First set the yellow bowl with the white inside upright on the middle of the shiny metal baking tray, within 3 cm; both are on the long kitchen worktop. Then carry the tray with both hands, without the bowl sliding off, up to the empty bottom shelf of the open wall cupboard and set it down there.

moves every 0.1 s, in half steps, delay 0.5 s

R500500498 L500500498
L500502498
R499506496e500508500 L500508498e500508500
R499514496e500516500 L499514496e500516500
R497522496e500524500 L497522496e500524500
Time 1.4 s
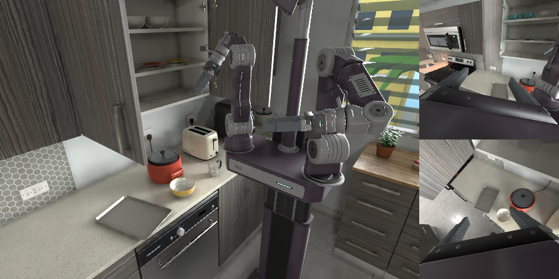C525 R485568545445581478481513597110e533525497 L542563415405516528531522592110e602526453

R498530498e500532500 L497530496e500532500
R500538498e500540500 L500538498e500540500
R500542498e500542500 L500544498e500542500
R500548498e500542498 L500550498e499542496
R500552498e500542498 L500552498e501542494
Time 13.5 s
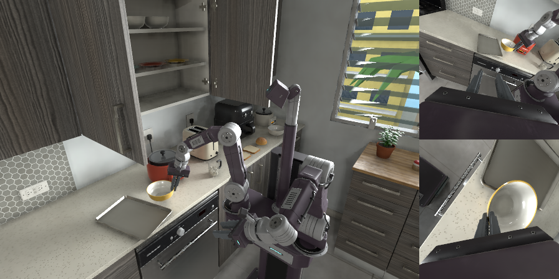C525 R446700525469595500407470480005e522609505 L505667419436554555559489580036e590611426

R452496456498494502500 L405538527494486499500
R456498459 L407536535494486499500
R461500464499496504500 L410534540494488501500
R466502469 L415530547497488505500
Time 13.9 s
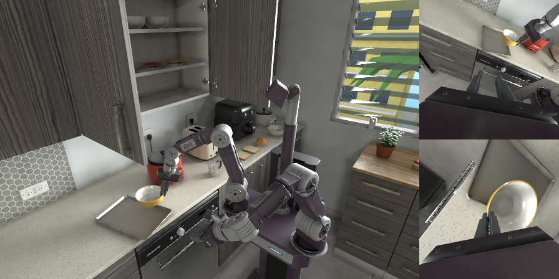C525 R435700516469595499407470477005e513611505 L486675423442563552557486581036e575617422

R471506475498498502500 L421528550497490507500
R480512481 L434524550499490506500
R490518488 L443520548499492506500
R497518494 L455514544499494506500
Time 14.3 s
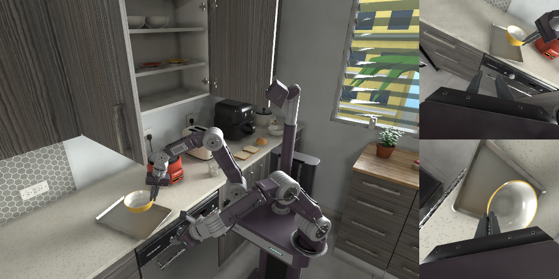C525 R422700505470595498408470475005e504614503 L463685429441568544549488586036e561624423

R502514498 L466510536501494506500
R502506500 L481504522
hold
hold
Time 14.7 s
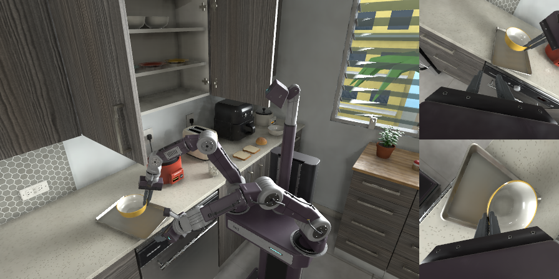C525 R416703499470595497408470473005e497617502 L446692439437568538544490589036e550633428

R504494499
hold
hold
R504494501
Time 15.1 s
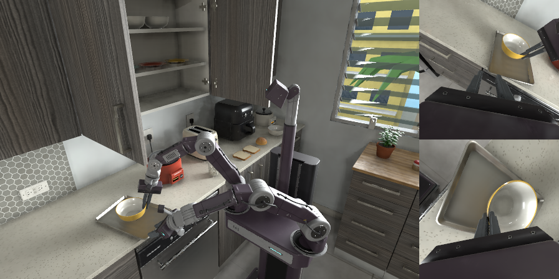C525 R415707499469595497409469473005e496618501 L438695446434566536541491591036e545638431

R506494501 L506496499
hold
hold
hold
R502496502
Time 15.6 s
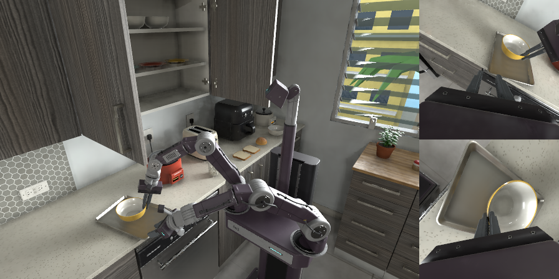C525 R415707499469595497409469473005e496618501 L438695447434566536541491591036e545638431

R503498504
R503502508
R505504505
R505504503
R502506500
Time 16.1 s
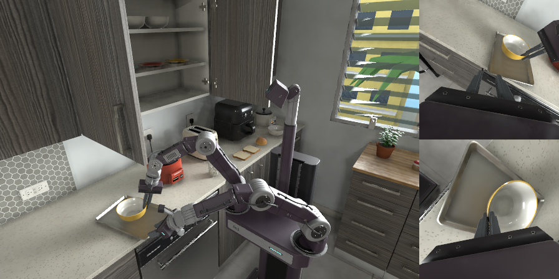C525 R415707499469595497409469473005e496618501 L438695446434566536541491591036e545637431

R502506500
R504506499
R504496499
hold
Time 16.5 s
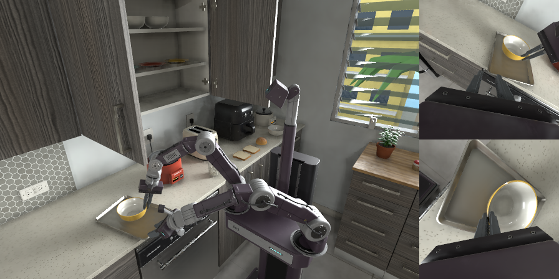C525 R415708500469595497409469473005e496618502 L438695446434566536541491591036e545637431

hold
hold
hold
hold
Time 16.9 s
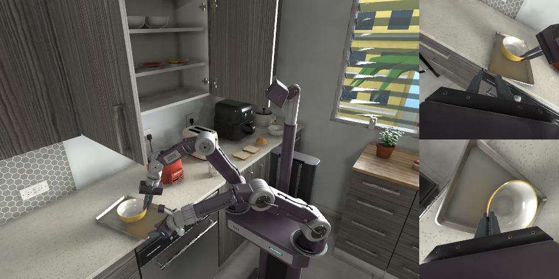C525 R415709500468595497409469473005e495618502 L438695446434566536541491591036e545637431

R502498502500500500531
hold
hold
hold
R504496499
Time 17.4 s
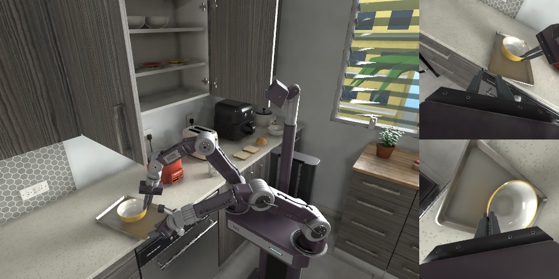C525 R415709500469595497409469473005e495618502 L438695446434566536541491591036e545637431

R508484501
R513468502500498502500
R514454512503494506500
R513448526505490507500
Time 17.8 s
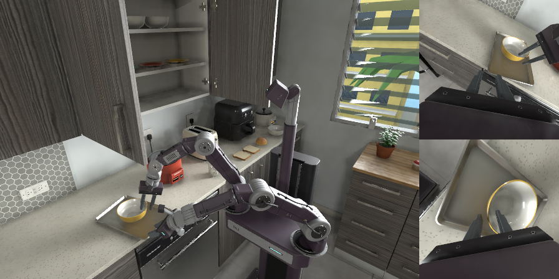C525 R415709500469595497409470473036e495618502 L438695446434566536541491591036e545637431

R507458541510486512500
R499476551515482516500
R495490552517480517500
R494496550517482515500
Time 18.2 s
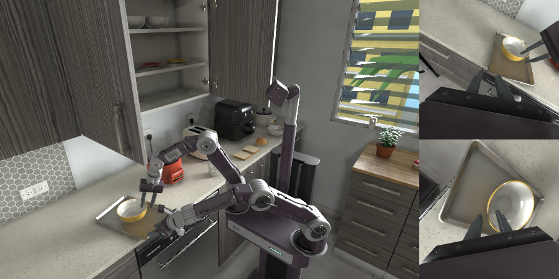C525 R417705500468595497409469472036e497617502 L438695446434566536541491591036e545637431

R498498545517486513500
R499496539514488512500
R502496532514490510500
R502496526512492508500
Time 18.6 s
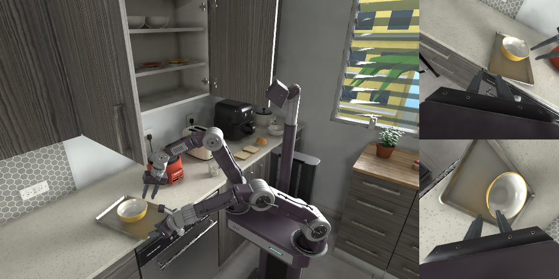C525 R417698508461592500415464461036e504614504 L438695446434566536541491591036e545637431

R503496516507494505500
hold
hold
hold
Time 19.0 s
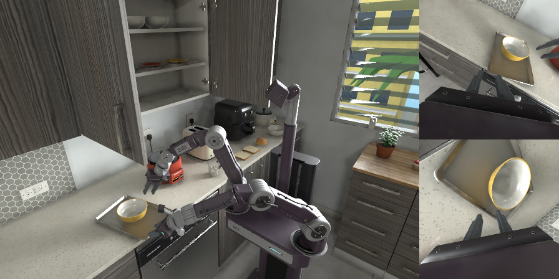C525 R416698517451587505425461447036e507613505 L438695446434566536541491591036e545637431

hold
R502498500
R496500503502500502500
R479504508505496507500
R452508516511490516500
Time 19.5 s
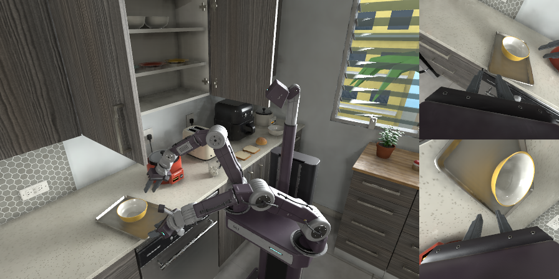C525 R416698521448585507429461442036e509612506 L438695447434566536541491591036e545637431

R429514526519486525500
R415516535526482532500
R413514539532482535500
R420508542534484535500
R436504542534488533500
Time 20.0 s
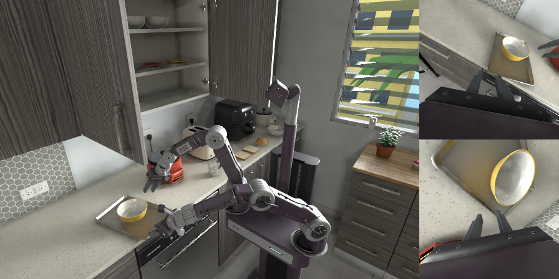C525 R414698522446584508430461440036e507613506 L438695446434566536541491591036e545637431

R454502536531492527500
R472500527524496520500
R488498514514498512500
R499496504
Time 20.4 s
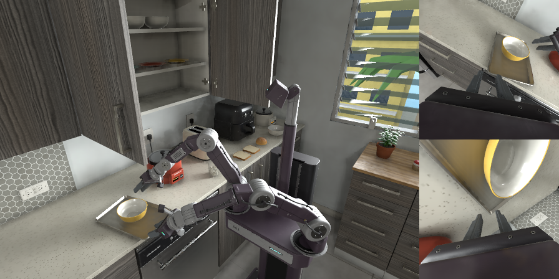C525 R399702528432572513444459428036e496618509 L438695447434566536541491591036e545637431

hold
hold
hold
R492516503500500500494 L486504513503502506500
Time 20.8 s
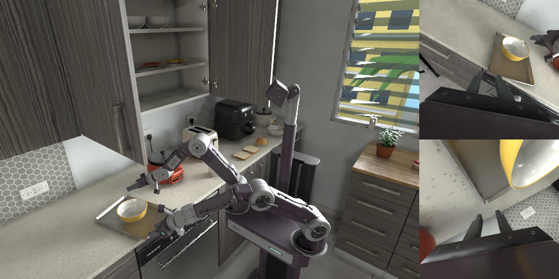C525 R385703536417551521458468415036e488624511 L438695446434566536541491591036e545637431

R483532505 L470510524508502513500
R479538506 L453522533511502516500
R483530505 L443528536512500520494
R492514503 L443532532510498521500
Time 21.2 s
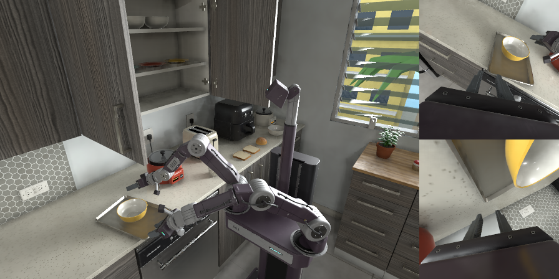C525 R385703537416549523459470414036e487625511 L438695446434566536541491591036e545637431

L450534527507498519500
L459536521507498515500
L469534518506498511500
L478530512
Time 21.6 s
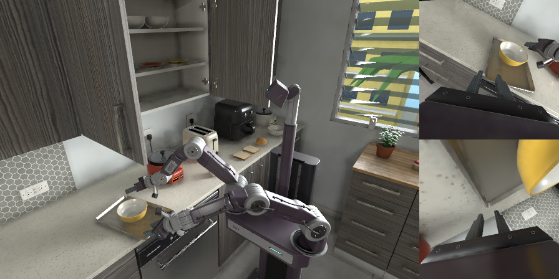C525 R381710538416550523459470414030e482629513 L430698452429558540543490590036e542643432

R502498500 L485524509
L493512505
hold
hold
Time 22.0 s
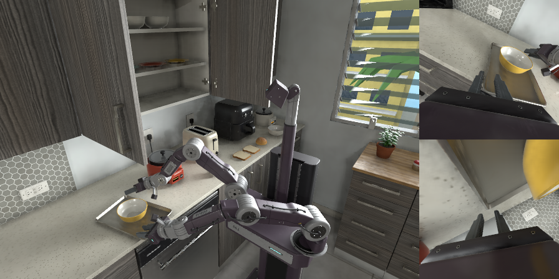C525 R380711538416549523459470414030e481631513 L421705457423548542543490590030e535657434

hold
R502500500 L504502501
R502504500 L504506501
R504506499 L504508501498500502500
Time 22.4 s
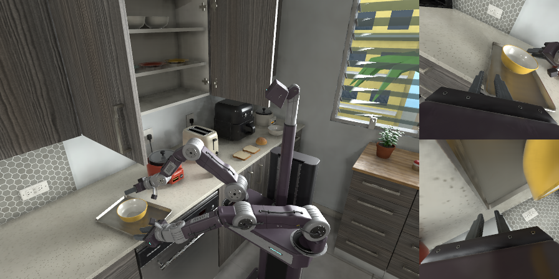C525 R380711538416549523459470414030e481631513 L417711459422546543543489590030e532666435

R504508499 L504508501
R504508501 L505508503
R502506502 L504508501500498500500
R502506500 L504508501
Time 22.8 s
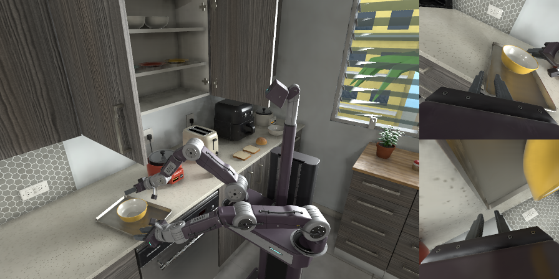C525 R380711538416549523459470414030e481631513 L417711459422545542543489590030e532666435

R502506500 L504508501
R504508499 L504510499
R504508499 L504510499
R502508500 L504510499
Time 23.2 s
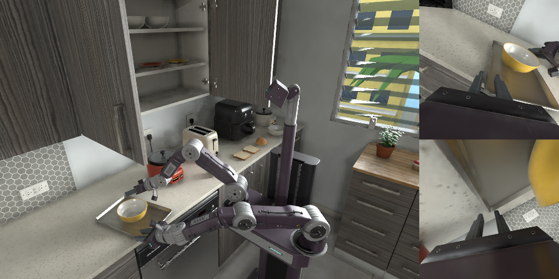C525 R380714538416549523459470414030e480632513 L417714459421545542542490590030e532667435

R502498500 L504496501
L502492502
hold
L504498499
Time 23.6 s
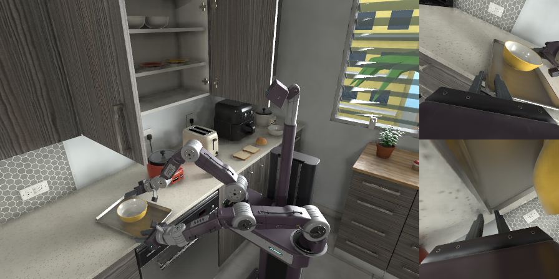C525 R380716538416549523459470414030e479633513 L417716459421545541542490590030e532667435

hold
hold
R502498500500500500470 L504498499500500500470
R502496500
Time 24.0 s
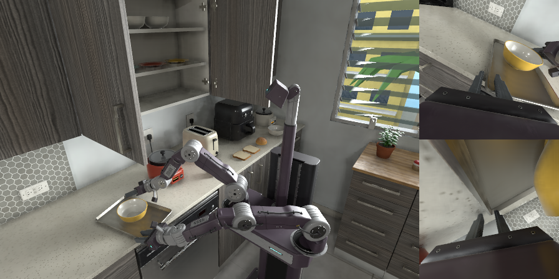C525 R380716538416549523459470414030e478633513 L417716459421545541542490590030e532668435

L504496501
hold
hold
hold
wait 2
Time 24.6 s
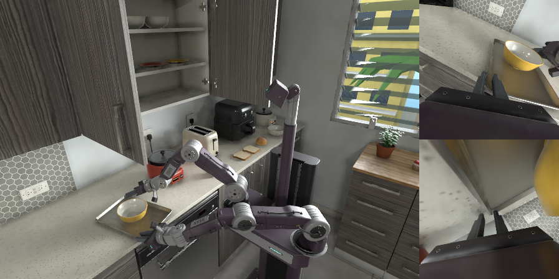C525 R380715538416549523459470414010e479633513 L417716459421545541542490590009e532668435

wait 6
R504486501 L504484501
R507472503 L505472503
R513456506 L509456505500502502500
R524448510500502502500 L517448507
R542448519500506502500 L529448515498504502500
R556450531500508502500 L539452524498508502500
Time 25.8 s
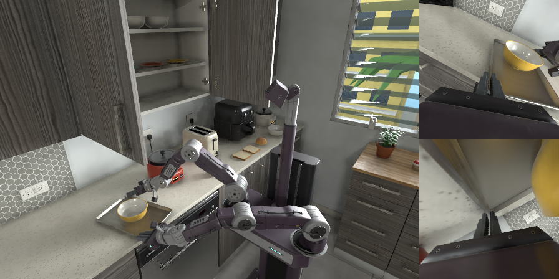C525 R380715538416549522459470414007e479633513 L417716459421545542542490590009e532667435

R570456539500508500500 L548456530500508502500
R574460542500510500500 L553460534500510502500
R574464542500510500500 L551464534500510500500
R572466540500510500500 L548466532500510500500
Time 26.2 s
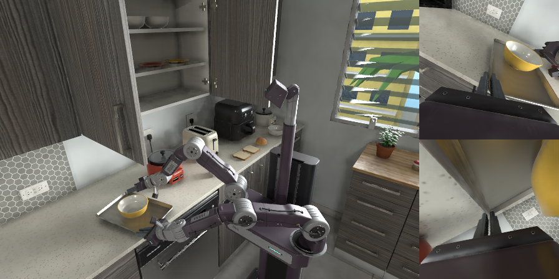C525 R382709539416549523459470414007e483628513 L418709460422545543543490590009e533661435

R565468535500510500500 L544470529500508500500
R558470532500508500500 L539472526500508502500
R552474530500508500500 L535474524500508502500
R547476524 L532476521498506500500
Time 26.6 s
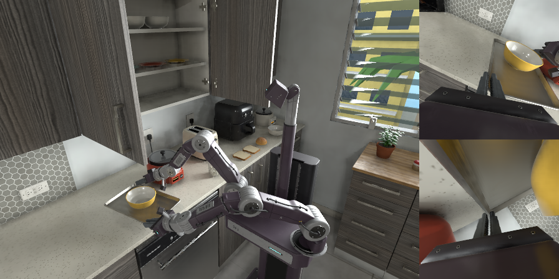C525 R395700546417549527454469417007e494620514 L427700466424545547548490587009e539647437

R538480520502506500500 L527480518498504500500
R531482517 L523484514500504500500
R520488511
R509492503500502502500
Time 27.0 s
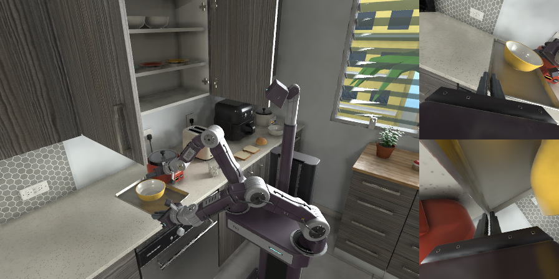C525 R409694554419549532449469420007e505614514 L435694471427545551553490584009e544638438

R502496500
hold
hold
hold
